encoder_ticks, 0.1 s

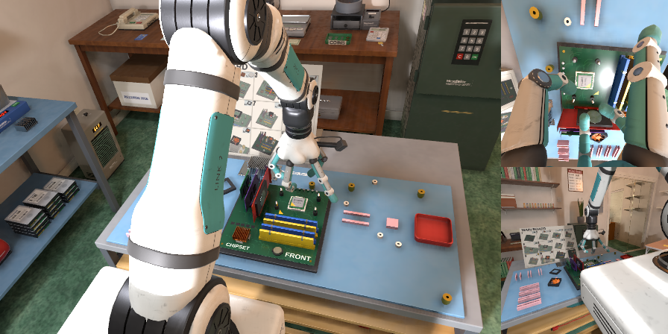R joints 5 32 106 1 43 -136, 581 -44 124, 0 1 -100, -64 77 0, 48, tips 0 -33 136, 107 -35 135, 19 26 136, -19 26 136, -111 -36 130. Torso joints 751. Base. Camera -115 -197 792, 70 28 -65, 29 -95 -10
2106,2410,3249,2054,2532,506,48,0,-33,136,107,-35,135,19,26,136,-19,26,136,-111,-36,130,751,0,0,2048

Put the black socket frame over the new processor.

2106,2410,3249,2054,2532,506,131,0,-79,149,89,-29,145,48,65,149,-48,65,148,-89,-29,145,751,0,0,2048
